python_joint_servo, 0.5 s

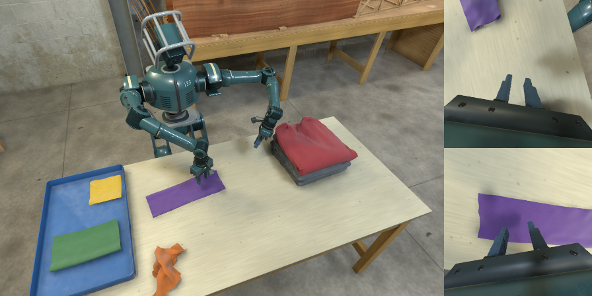R joints 104 -1 -126 74 -64 62 35, 491 17 886, 0 -2 -100, 47 -88 2, 41. L joints 78 84 -87 106 -70 74 -103, 384 356 927, 0 -42 -91, -87 45 -21, 26. Torso joints 391. Base. Camera 1324 -170 1938, -67 24 -70, 33 94 0
right.servo_j([1.818, -0.009, -2.196, 1.293, -1.119, 1.082, 0.617])
right.gripper.move(0.041)
left.servo_j([1.367, 1.471, -1.510, 1.850, -1.214, 1.291, -1.796])
left.gripper.move(0.026)
torso.move(0.391)
base.move(0.000, 0.000, 0.000)

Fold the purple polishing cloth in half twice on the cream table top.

right.servo_j([1.714, -0.200, -2.140, 1.126, -1.166, 1.140, 1.039])
left.servo_j([1.367, 1.470, -1.510, 1.849, -1.214, 1.291, -1.797])
